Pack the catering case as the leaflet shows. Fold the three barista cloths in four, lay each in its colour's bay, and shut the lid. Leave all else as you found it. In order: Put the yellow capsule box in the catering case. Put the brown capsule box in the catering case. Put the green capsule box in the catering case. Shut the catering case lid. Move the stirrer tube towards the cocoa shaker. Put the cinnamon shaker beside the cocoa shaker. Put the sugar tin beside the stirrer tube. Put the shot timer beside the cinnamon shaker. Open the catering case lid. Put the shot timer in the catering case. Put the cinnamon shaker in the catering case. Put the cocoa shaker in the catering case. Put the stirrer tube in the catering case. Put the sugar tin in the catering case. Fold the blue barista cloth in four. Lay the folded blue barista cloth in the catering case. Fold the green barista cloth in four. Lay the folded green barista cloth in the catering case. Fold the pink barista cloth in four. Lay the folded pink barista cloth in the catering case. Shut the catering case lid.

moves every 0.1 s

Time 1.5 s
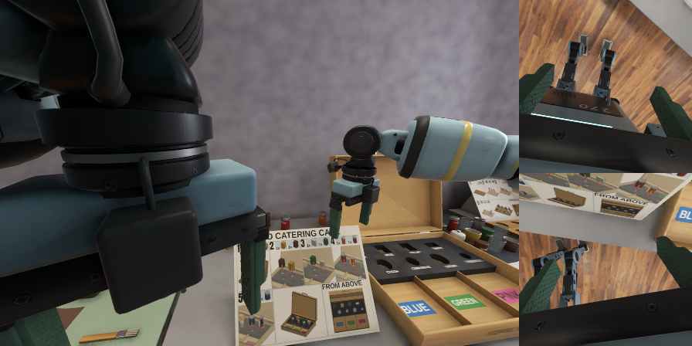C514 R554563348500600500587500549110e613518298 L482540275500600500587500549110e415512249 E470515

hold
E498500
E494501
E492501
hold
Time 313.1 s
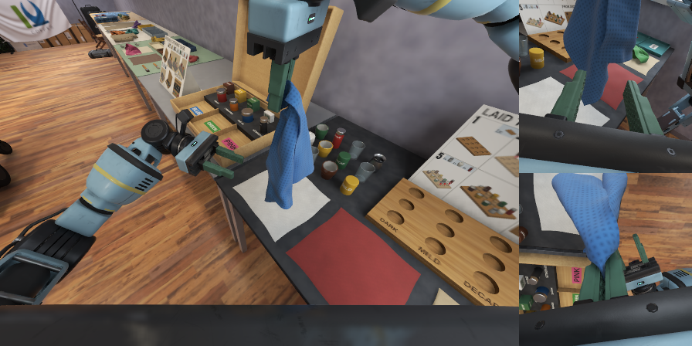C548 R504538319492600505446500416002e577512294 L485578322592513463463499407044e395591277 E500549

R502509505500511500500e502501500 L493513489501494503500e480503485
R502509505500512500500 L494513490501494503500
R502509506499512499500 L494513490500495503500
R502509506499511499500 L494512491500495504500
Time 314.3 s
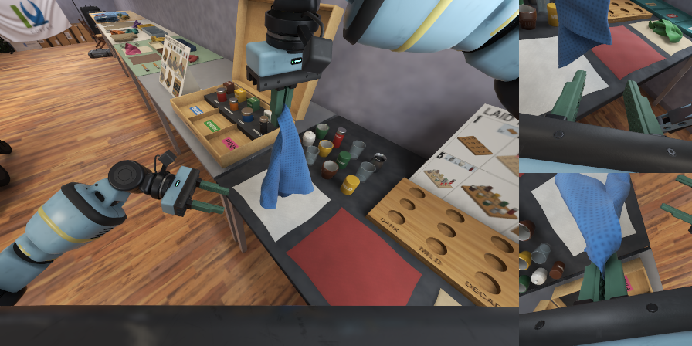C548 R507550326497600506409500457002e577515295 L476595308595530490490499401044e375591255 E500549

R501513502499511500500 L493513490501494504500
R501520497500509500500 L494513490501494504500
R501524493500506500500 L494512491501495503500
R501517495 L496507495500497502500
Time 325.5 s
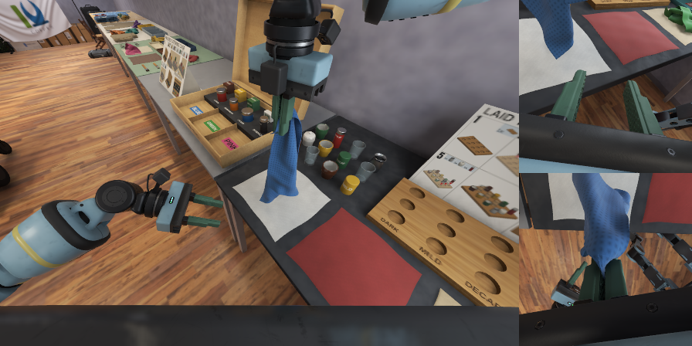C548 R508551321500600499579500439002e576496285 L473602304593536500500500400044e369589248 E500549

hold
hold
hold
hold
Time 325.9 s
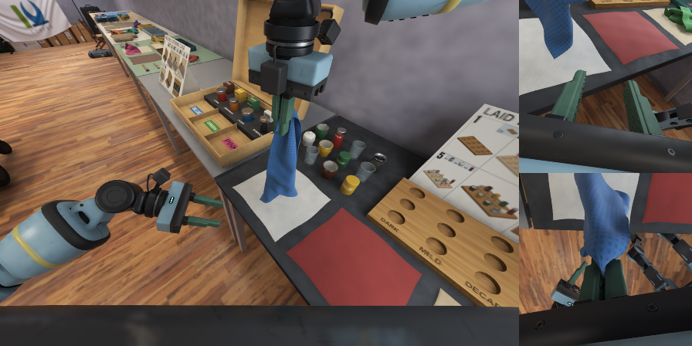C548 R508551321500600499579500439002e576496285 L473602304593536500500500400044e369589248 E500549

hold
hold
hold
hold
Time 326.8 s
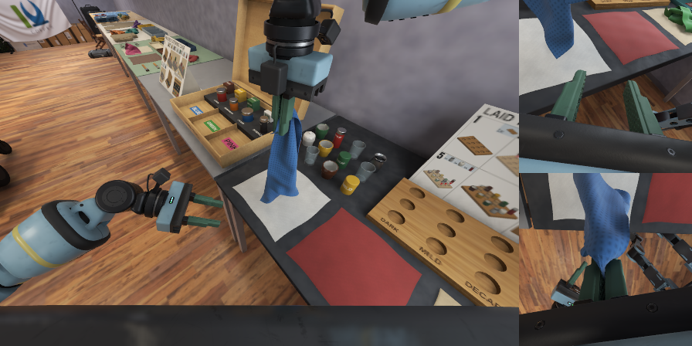C548 R508551321500600499579500439002e576496285 L473602304593536500500500400044e369589248 E500549

R500506503
R501512506
R501515507
R500515507
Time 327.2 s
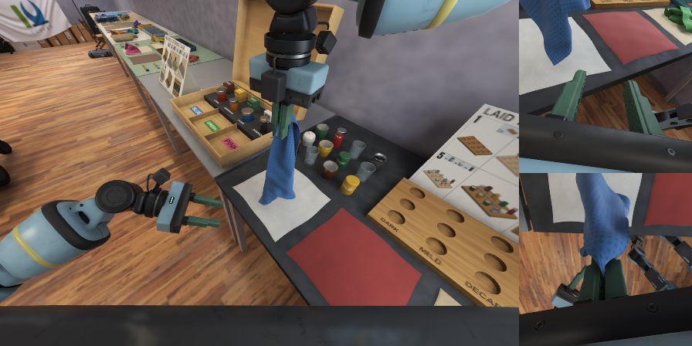C548 R508556323500600499579500439002e576498287 L473602304593536500500500400044e369589248 E500549

R500514503
R500513498
R500512494
R500512491e502499499
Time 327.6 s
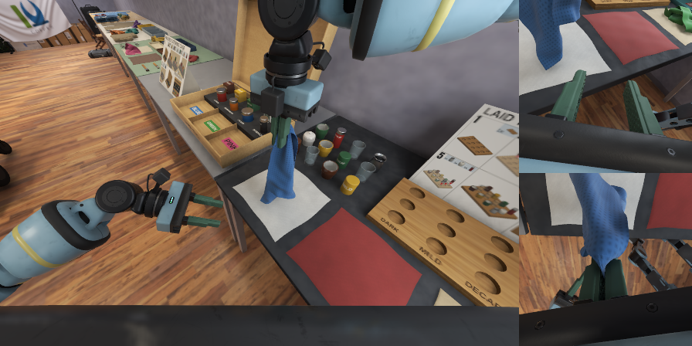C548 R508561323500600499579500439002e576501288 L473602304593536500500500400044e369589248 E500549

R500513489
R500512488
R500511487
R500510487
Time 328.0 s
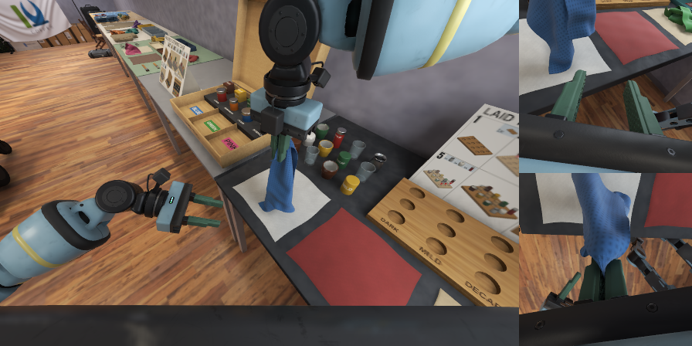C548 R508567317500600500579500439002e578501288 L473602304593536500500500400044e369589248 E500549

R500509487
R500507487
R500507486
R500507485
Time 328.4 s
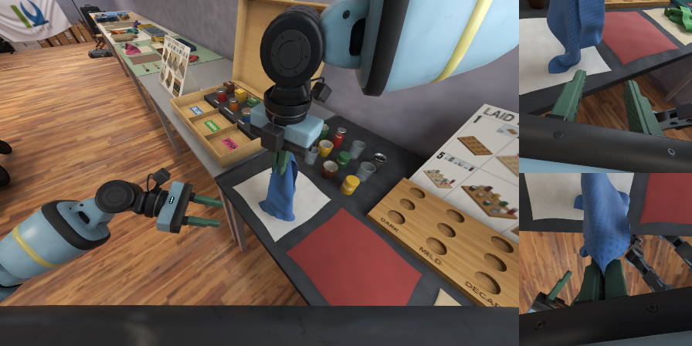C548 R508571312500600500579500439002e579501287 L473602304593536500500500400044e369589248 E500549

R499508485
R500507486e500496497
R500504491
hold
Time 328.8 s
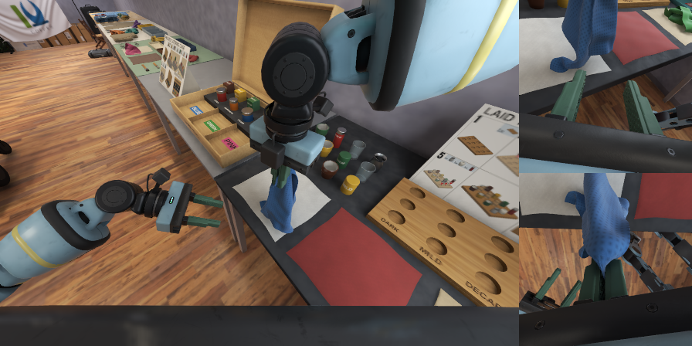C548 R508573306500600500579500439002e580499286 L473601304593536500500500400044e369589248 E500549

hold
hold
hold
hold
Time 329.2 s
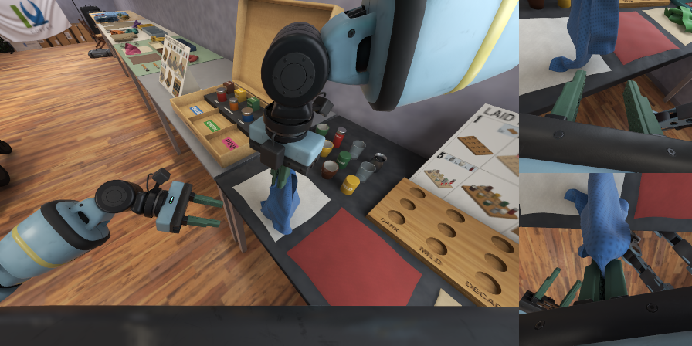C548 R508573306500600499579500439002e580499286 L473601304593536500500500400044e369589248 E500549

hold
hold
hold
hold
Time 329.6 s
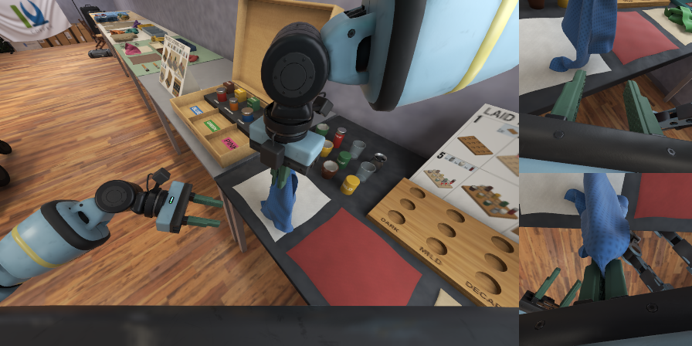C548 R508573306500600499579500439002e580499286 L473601304593536500500500400044e369589248 E500549

hold
hold
hold
hold
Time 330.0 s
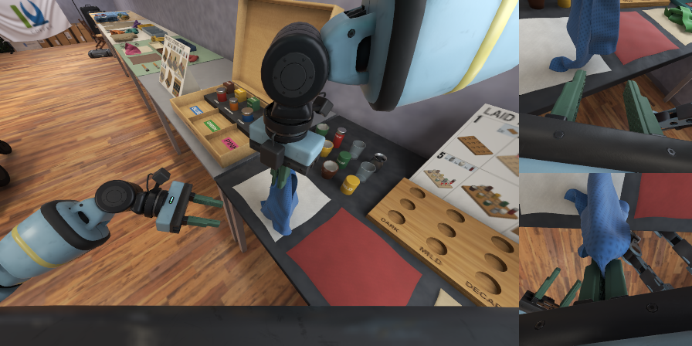C548 R508573306500600499579500439002e580499286 L473601304593536500500500400044e369589248 E500549

hold
hold
hold
hold
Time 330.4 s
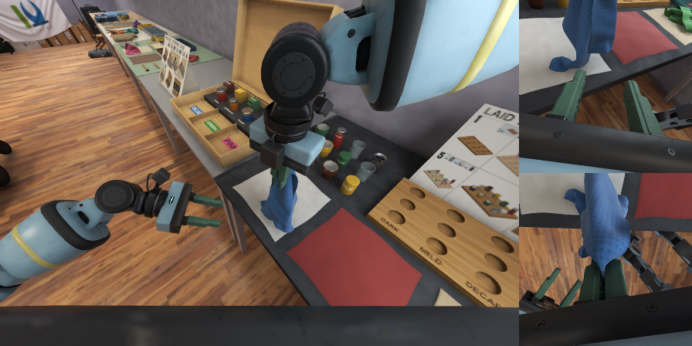C548 R508573306500600499579500439002e580499286 L473601304593536500500500400044e369589248 E500549

hold
hold
hold
hold
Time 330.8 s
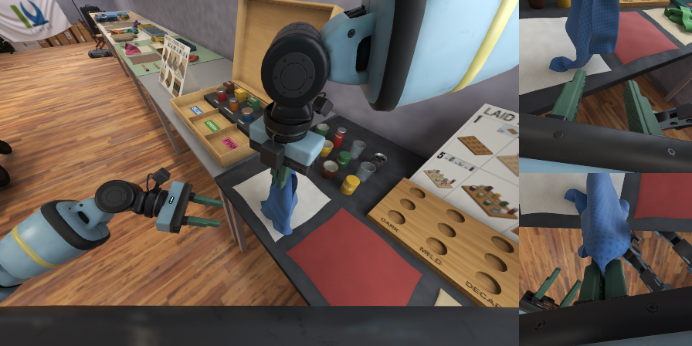C548 R508573306500600499579500439002e580499286 L473601304593536500500500400044e369589248 E500549

hold
hold
hold
hold
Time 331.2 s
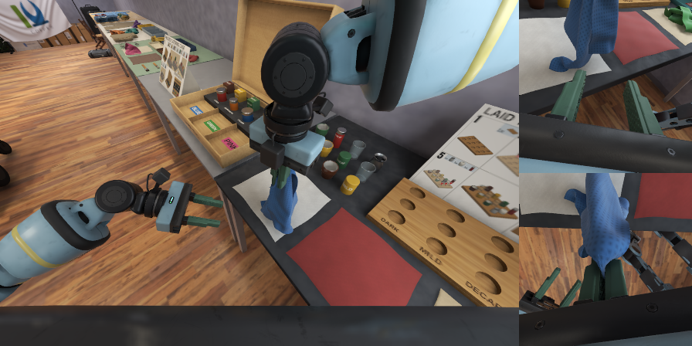C548 R508573306500600499579500439002e580499286 L473601304593536500500500400044e369589248 E500549

hold
hold
R500502495
R500503489
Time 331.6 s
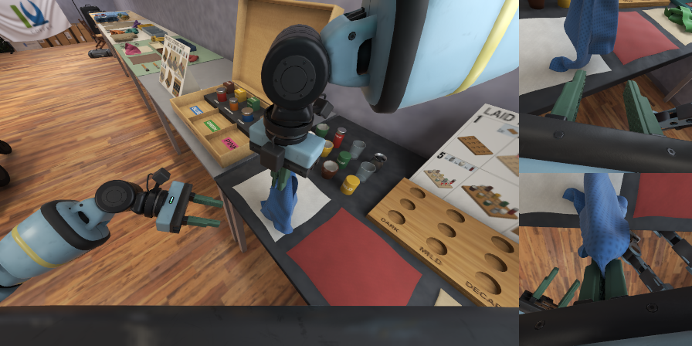C548 R508574305500600499579500439002e580499286 L473601304593536500500500400044e369589248 E500549

R500502487
R500501488
R500501488
R500501488
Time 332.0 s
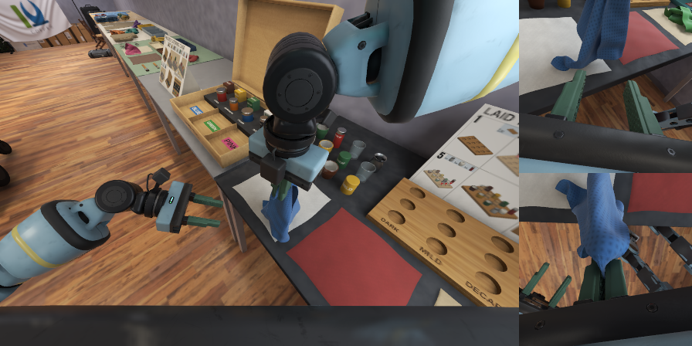C548 R507574300500600500579500439002e580498285 L473601304593536500500500400044e369589248 E500549

R500501488
R500501488
R500502488
R500502488e501502501
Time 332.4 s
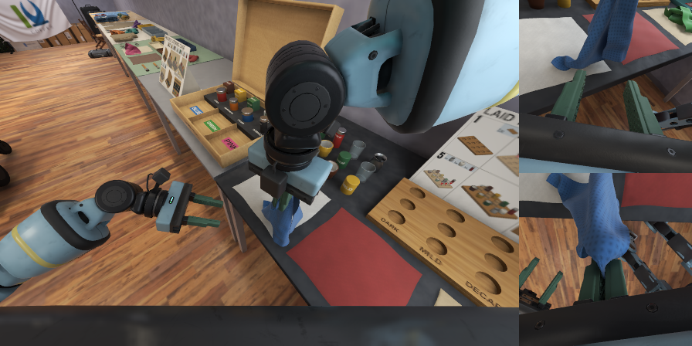C548 R507575293500600500579500439002e581497285 L473601304593536500500500400044e369589248 E500549

R500502488e502505503
R500502489e502505503
R500501493e501503502
hold
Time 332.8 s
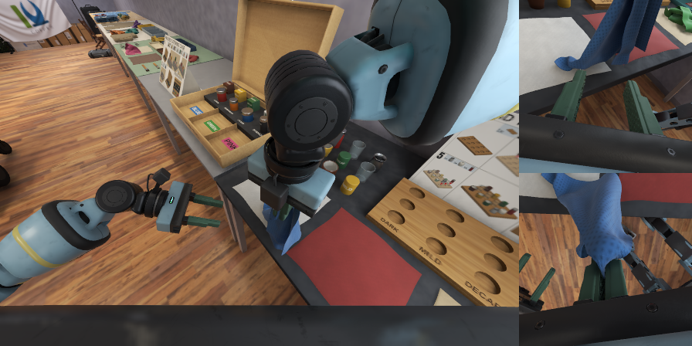C548 R507576290500600500579500439002e581499286 L473602304593536500500500400044e369589248 E500549

hold
hold
hold
hold
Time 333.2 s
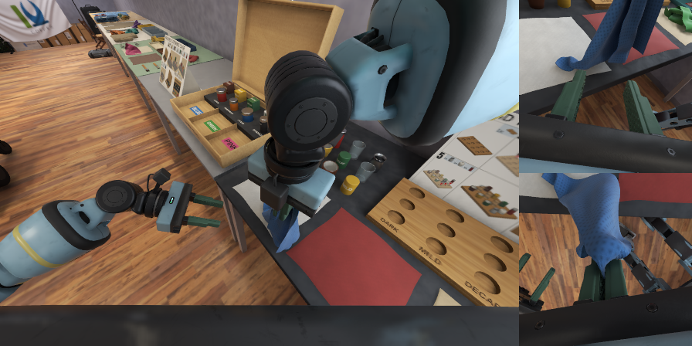C548 R507576290500600499579500439002e581499286 L473602304593536500500500400044e369589248 E500549

hold
hold
hold
hold
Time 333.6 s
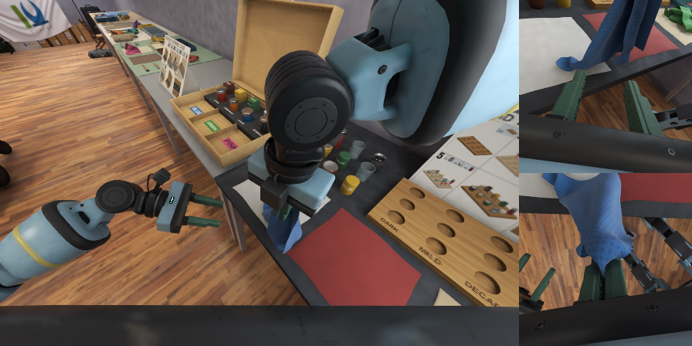C548 R507576290500600499579500439002e581499286 L473602304593536500500500400044e369589248 E500549

hold
hold
hold
hold
